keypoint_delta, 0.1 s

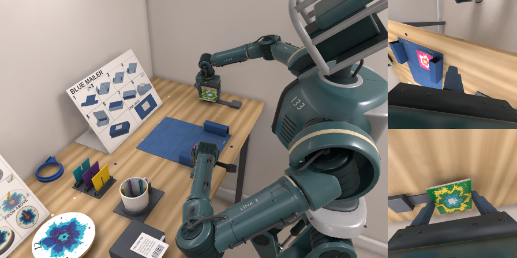R 73 835 1371, 11 97 24, -92 0 39, 87. L 28 793 783, -2 87 48, -49 41 -77, 0. Base. Camera 869, 0 61 79, 100 1 0

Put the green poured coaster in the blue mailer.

R499466489491500502510500496 L500500500 B500500500
